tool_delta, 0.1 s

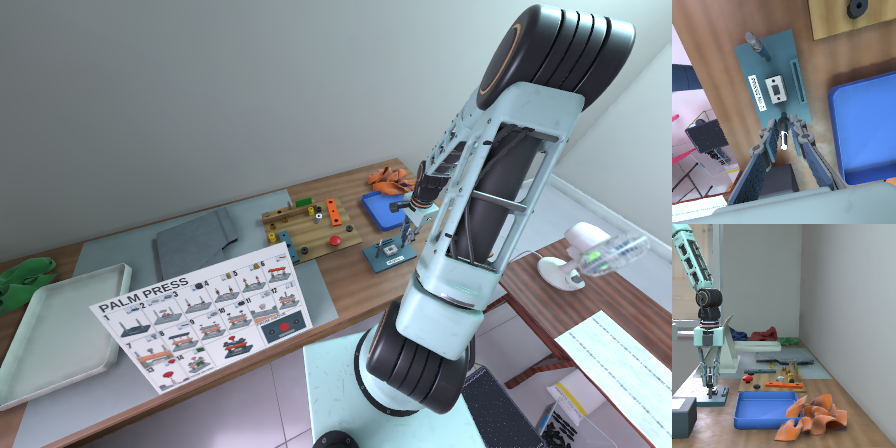R 251 650 467, 0 100 0, -39 0 92, 21. Base. Camera 736, 0 78 63, 100 0 0

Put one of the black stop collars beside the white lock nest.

R500500506500500500479
